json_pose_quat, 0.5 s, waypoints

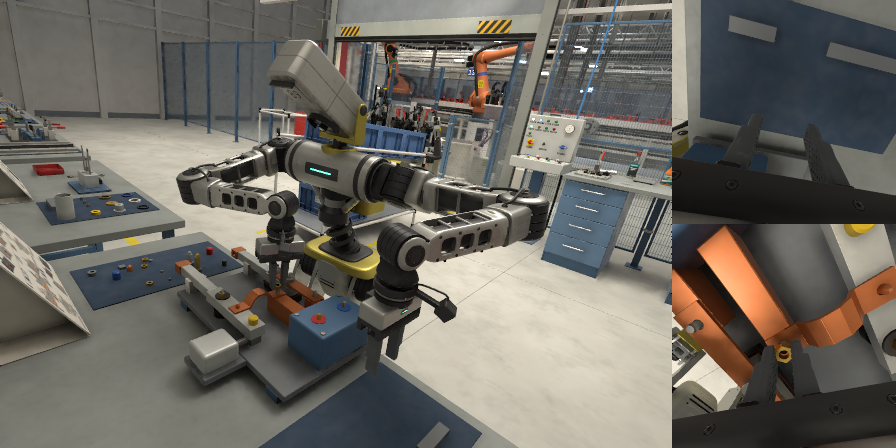R 289 43 114, 0 0 -100, 91 -41 0, 16. L 389 413 167, 0 0 -100, 100 -9 0, 45. Base. Camera 865 646 588, -75 -57 -34, -63 77 10
{"right": {"position": [0.289, 0.043, 0.114], "rotation": [0.002, 0.840, 0.543, 0.000], "gripper": 0.016}, "left": {"position": [0.389, 0.413, 0.167], "rotation": [0.000, -0.739, -0.674, 0.002], "gripper": 0.045}, "base": [0.000, 0.000, 0.000]}

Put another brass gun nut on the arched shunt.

{"right": {"position": [0.288, 0.043, 0.105], "rotation": [0.001, 0.911, 0.412, -0.001], "gripper": 0.000}, "left": {"rotation": [0.000, -0.739, -0.673, 0.002]}}
